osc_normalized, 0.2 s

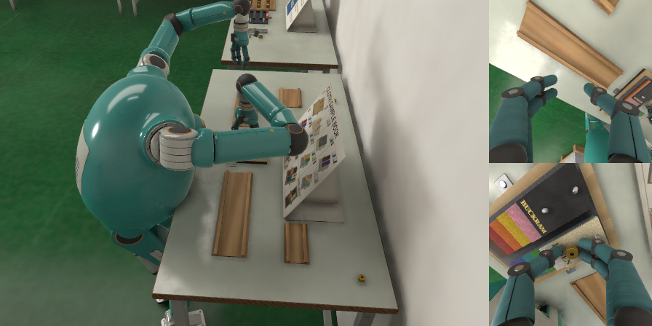R 353 30 909, 0 -1 -100, 64 -77 1, 25, tips 0 -22 146, 12 20 147, -12 21 147. L 450 380 1042, 0 0 -100, 13 -99 0, 40, tips 0 29 145, 12 -28 146, -12 -28 146. Base. Camera -58 -1113 1813, 26 72 -64, 94 -33 1

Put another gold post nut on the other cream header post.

[0.000, 0.000, 0.022, 0.000, 0.000, 0.000, 0.60, 0.000, 0.000, 0.000, 0.000, 0.000, 0.000, 0.000, 0.000, 0.000, 0.000, 0.000, 0.000, 0.000, 0.000, 0.000, 0.37, 0.000, 0.000, 0.000, 0.000, 0.000, 0.000, 0.000, 0.000, 0.000, 0.000, 0.000, 0.000]
